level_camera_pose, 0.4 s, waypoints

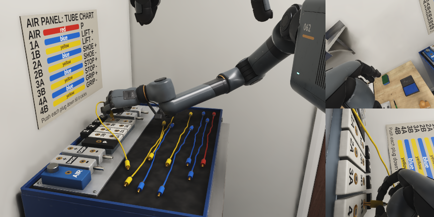R -194 389 1005, -59 61 53, -80 -33 -50, 1, tips 17 34 108, 25 57 109, 6 45 64, -14 43 57. L 42 11 320, 0 100 0, 100 0 -1, 96, tips 17 13 122, 29 -106 123, 6 -107 125, -18 -107 121. Base. Camera 453, 0 35 94, 100 0 0
R451597501441561553420467450001t500500500i500500500m500500500r500500500 L511503330500600500600500499096t500500500i500500500m500500500r500500500 B500500500

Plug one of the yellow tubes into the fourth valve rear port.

R452598501441561553420467450000t502505498i500495497m500500499
